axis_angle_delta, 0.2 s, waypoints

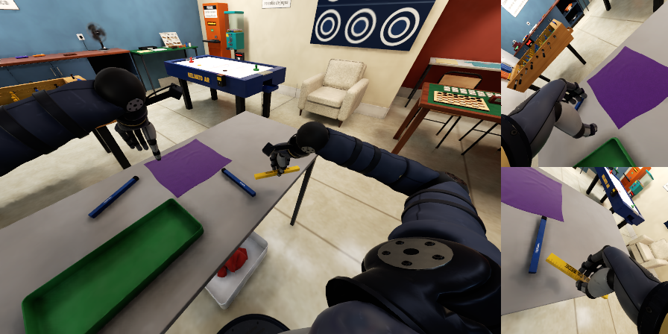R 470 -324 85, 1 0 -100, 99 -15 1, 14, tips 15 31 124, 21 60 126, 4 60 126, -12 60 122, -28 56 109. L 617 34 196, 0 0 -100, -97 -25 0, 60, tips 15 -9 124, 21 -84 126, 4 -85 125, -12 -85 122, -27 -88 110. Base. Camera 125 -39 488, 67 -34 -66, -46 -89 0

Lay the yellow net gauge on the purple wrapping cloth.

right position: 4.0 3.9 -0.2; rotation: -0.04 -0.08 1.00 5.0; gripper: 0.0; thumb: 0.0 1.6 -0.5; index: -0.1 -1.0 -0.3; middle: 0.0 -0.5 -0.2; ring: 0.0 -0.1 -0.1; little: 0.0 0.0 0.0
left position: 1.8 4.2 -3.1; rotation: 0.00 0.00 1.00 7.9; gripper: 5.2; thumb: 0.0 -0.5 0.0; index: 0.0 0.4 0.0; middle: 0.0 0.5 0.0; ring: 0.0 0.5 0.0; little: 0.0 0.8 0.0
base: 0.0 0.0 0.0
